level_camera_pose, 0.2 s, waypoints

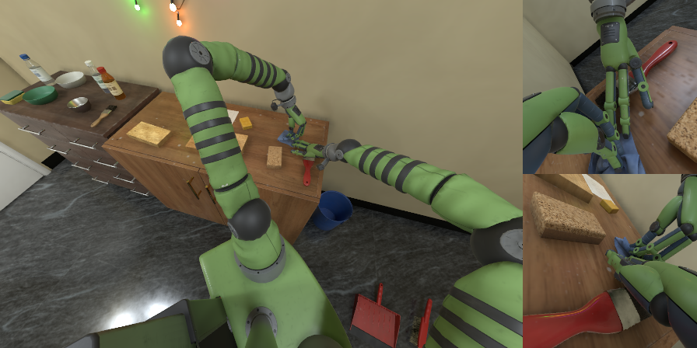R 227 635 493, 8 99 14, -54 -8 84, 32, tips 63 122 85, 27 162 112, 4 175 117. L 135 577 618, -11 99 6, -89 -12 43, 0, tips 14 -32 146, 23 -45 144, 6 -45 144. Camera 1411, 0 82 57, 100 0 0
R557659373508599514446492584032t500500500i500500500m500500500 L534644404489599506411488543000t500500500i500500500m500500500

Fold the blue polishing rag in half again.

R557659373508599513446493584031m500499501 L537643405489599506411488544001t501490499i498506497m500503498
